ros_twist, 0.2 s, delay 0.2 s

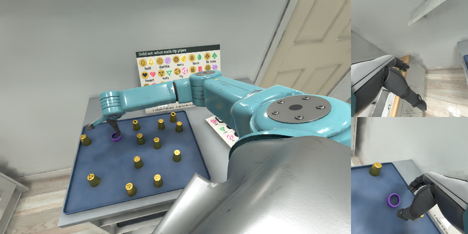R 570 -249 898, 0 0 -100, 93 -36 0, 64, tips 15 7 124, 21 86 125, 4 86 126. L 521 226 1426, 0 0 -100, -100 0 0, 96, tips 15 12 123, 21 -106 124, 4 -106 125. Base. Head -52 46. Camera 104 -63 1404, 43 -55 -72, -79 -62 0

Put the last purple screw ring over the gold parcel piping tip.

right_twist: {linear: {x: 0.014, y: 0.015, z: -0.087}, angular: {x: 0.02, y: -0.01, z: 0.05}}
right_gripper: {position: 0.065}
right_thumb: {thumb_x: 0.000, thumb_y: 0.000, thumb_z: 0.000}
right_index: {index_x: 0.000, index_y: 0.000, index_z: 0.000}
right_middle: {middle_x: 0.000, middle_y: 0.000, middle_z: 0.000}
left_twist: {linear: {x: 0.000, y: 0.000, z: 0.000}, angular: {x: 0.00, y: 0.00, z: 0.00}}
left_gripper: {position: 0.096}
left_thumb: {thumb_x: 0.000, thumb_y: 0.000, thumb_z: 0.000}
left_index: {index_x: 0.000, index_y: 0.000, index_z: 0.000}
left_middle: {middle_x: 0.000, middle_y: 0.000, middle_z: 0.000}
cmd_vel: {linear: {x: 0.000, y: 0.000}, angular: {z: 0.00}}
head: {pan: 0.00, tilt: 0.00}
